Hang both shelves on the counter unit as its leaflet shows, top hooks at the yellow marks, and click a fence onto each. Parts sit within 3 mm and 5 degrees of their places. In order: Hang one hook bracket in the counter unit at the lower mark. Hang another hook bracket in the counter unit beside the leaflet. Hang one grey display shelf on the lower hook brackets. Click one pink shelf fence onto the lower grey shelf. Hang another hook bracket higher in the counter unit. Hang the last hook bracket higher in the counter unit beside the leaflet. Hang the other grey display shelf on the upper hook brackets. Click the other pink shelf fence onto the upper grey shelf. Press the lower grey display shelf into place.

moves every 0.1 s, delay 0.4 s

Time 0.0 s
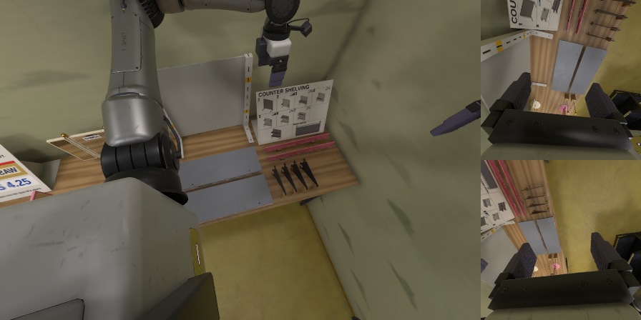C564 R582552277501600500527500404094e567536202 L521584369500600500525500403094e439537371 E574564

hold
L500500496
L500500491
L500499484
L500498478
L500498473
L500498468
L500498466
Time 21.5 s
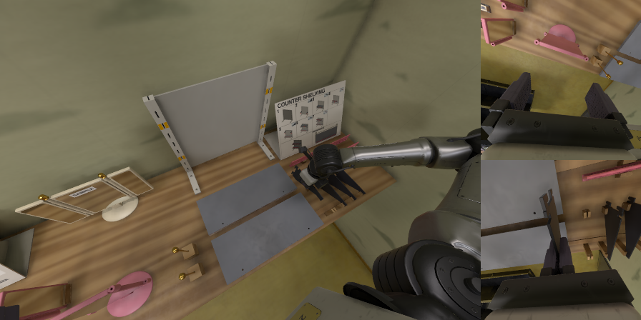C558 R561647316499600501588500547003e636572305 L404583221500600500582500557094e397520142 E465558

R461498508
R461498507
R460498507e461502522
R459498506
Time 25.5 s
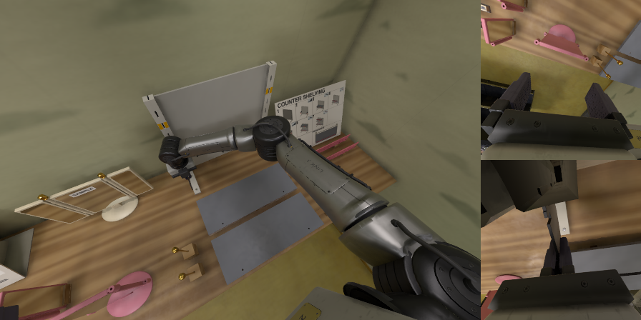C558 R443653327499600501588500547003e523587323 L404583221500600500582500557094e397520142 E465558

hold
R500500500
hold
hold
R501499501
R502499502
R502498502
hold
R500499500
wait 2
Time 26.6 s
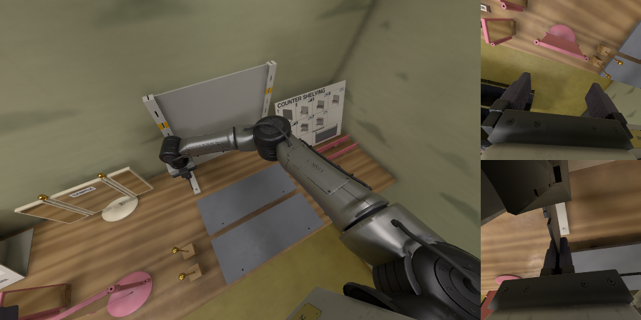C558 R443653327499600501588500547003e524587323 L404583221500600500582500557094e397520142 E465558

hold
R500499501
R499499502
R499500502
R499500502
R499500502
R499499502
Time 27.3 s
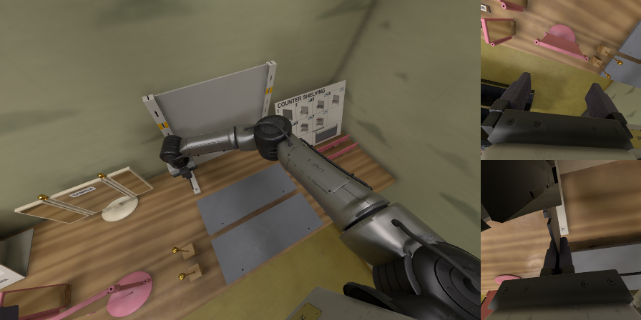C558 R444653327499600501588500547003e524587323 L404583221500600500582500557094e397520142 E465558

R499500502
R499500502
R499500502
R499499503
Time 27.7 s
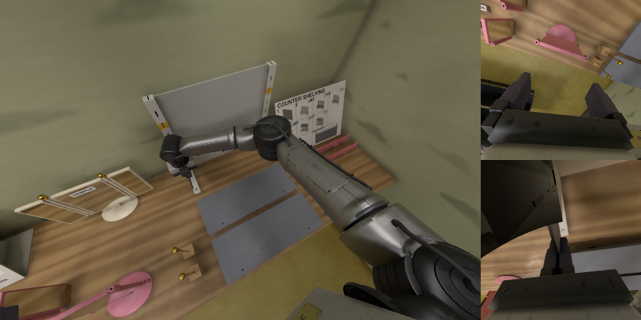C558 R443653328499600501588500547003e523587323 L404583221500600500582500557094e397520142 E465558

R499499503
R499499503
hold
R499500502
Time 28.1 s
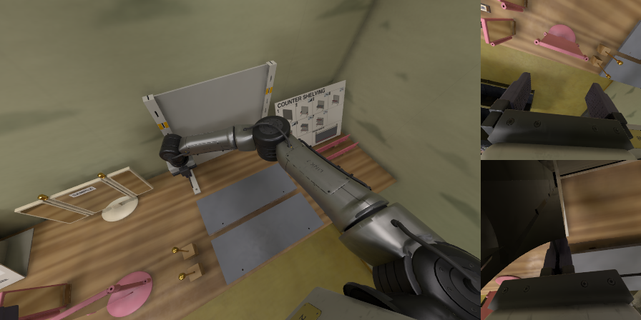C558 R443653329499600501588500547003e523587323 L404583221500600500582500557094e397520142 E465558

R499500502
R499500502
R499499502
hold
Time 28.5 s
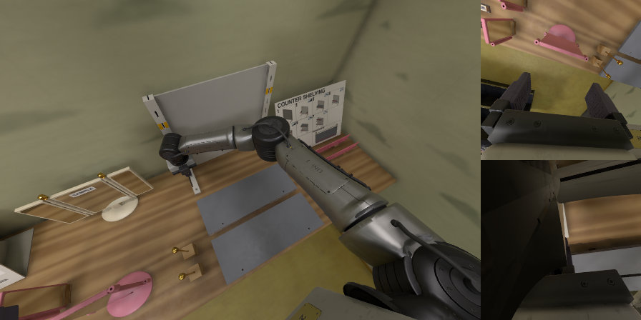C558 R442653330499600501588500547003e522587323 L404583221500600500582500557094e397520142 E465558

hold
hold
hold
R499500502
R499501502
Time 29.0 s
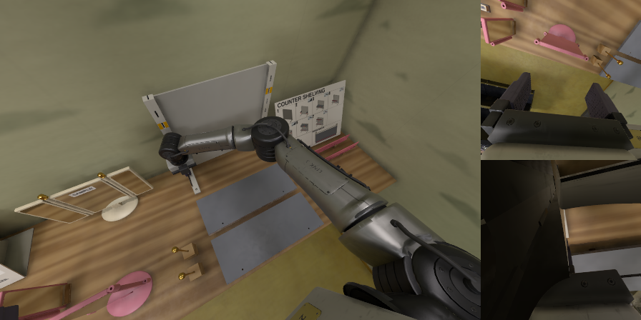C558 R442653330499600501588500547003e522587323 L404583221500600500582500557094e397520142 E465558

R499502502
hold
R499501502
R499501502
R499502502
R499502502
R499502502
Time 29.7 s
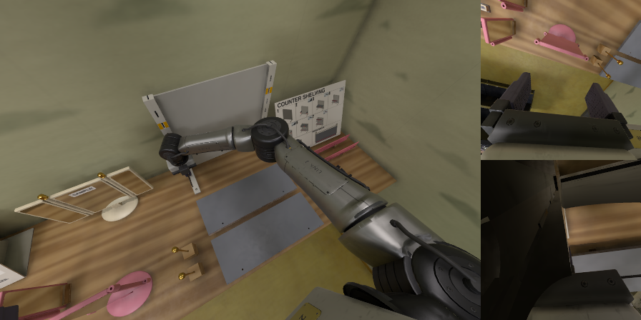C558 R442654330499600501588500547003e522588322 L404583221500600500582500557094e397520142 E465558

R499502502
R499502502
R499502502
R499502502
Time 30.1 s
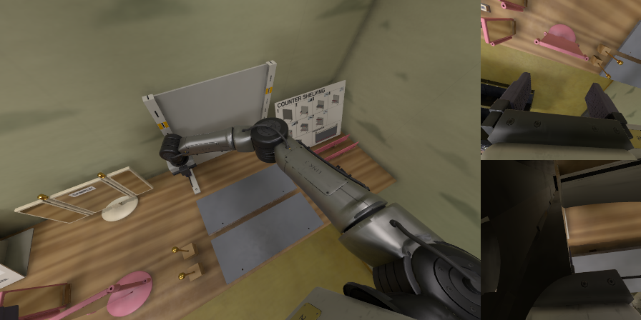C558 R442655330499600501588500547003e522588322 L404583221500600500582500557094e397520142 E465558

R499502502
R499502502
hold
hold
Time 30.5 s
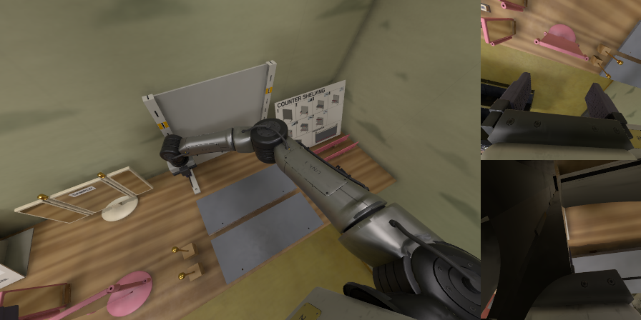C558 R442656330499600501588500547003e521589322 L404583221500600500582500557094e397520142 E465558

hold
hold
hold
hold
R499503502
hold
R499504502
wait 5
R500502501
R501501500
R501501499
hold
R501500498
hold
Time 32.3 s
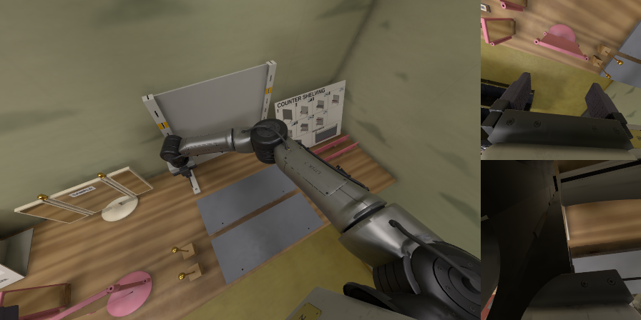C558 R442656330499600501588500547003e522589322 L404583221500600500582500557094e397520142 E465558

hold
hold
hold
hold
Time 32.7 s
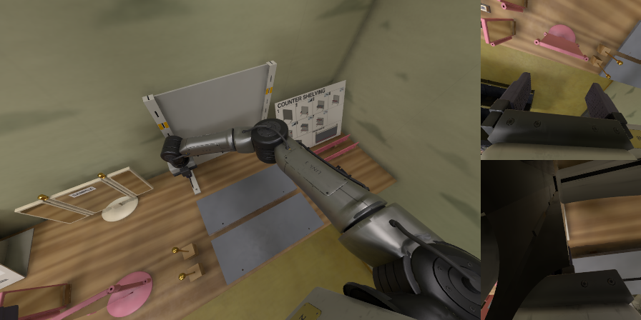C557 R442656330499600501588500547003e522589322 L404583222500600500582500557094e397520142 E465558

hold
hold
R501501499500500500526
hold
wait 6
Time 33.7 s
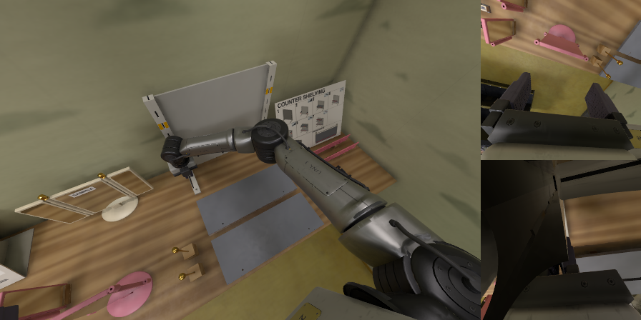C557 R443656330499600501588500547020e522589322 L405583221500600500582500557094e397520142 E465558

R501493498
R501486496
R503478495
R505473494
R511472493499500499500
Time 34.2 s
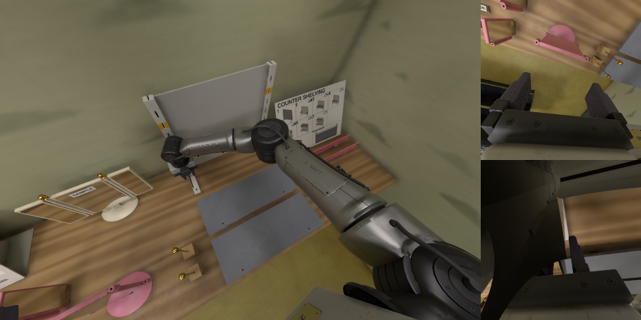C558 R443656329499600501588500547029e523588322 L404583221500600500582500557094e397520142 E465558

R519476493
R528485494
R535494496
R539499496
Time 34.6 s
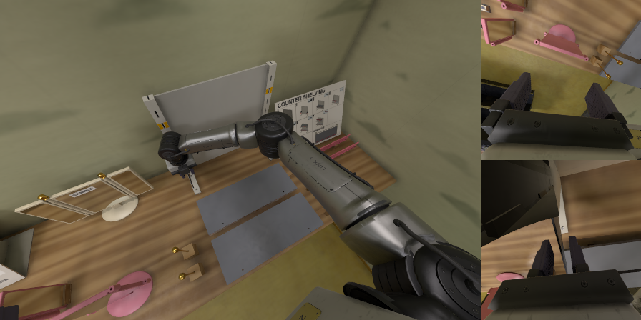C558 R444646327499600501588500547029e526583326 L404583221500600500582500557094e397520142 E465558

R541501496
R541502497e538495509
R540502498
R539501498
